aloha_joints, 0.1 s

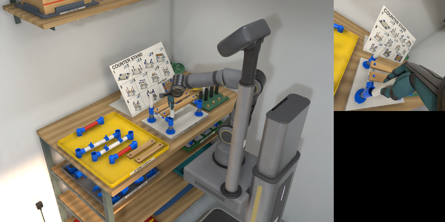R joints -11 -20 8 129 -35 53 74, 386 33 177, 1 1 -100, 79 -61 0, 11, tips 12 25 105, 18 48 106, 3 51 105. Torso joints 460. Base. Camera -541 1062 1097, 56 -60 -57, -73 -68 0
[-0.194, -0.344, 0.133, 2.260, -0.611, 0.924, 1.288, 0.14, 0.012, 0.025, 0.105, 0.018, 0.048, 0.106, 0.003, 0.051, 0.105, 0.460, 0.000, 0.000, 0.000]

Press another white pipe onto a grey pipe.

[-0.193, -0.336, 0.129, 2.252, -0.605, 0.900, 1.296, 0.00, 0.014, 0.037, 0.102, 0.017, 0.041, 0.103, 0.003, 0.047, 0.103, 0.460, 0.000, 0.000, 0.000]
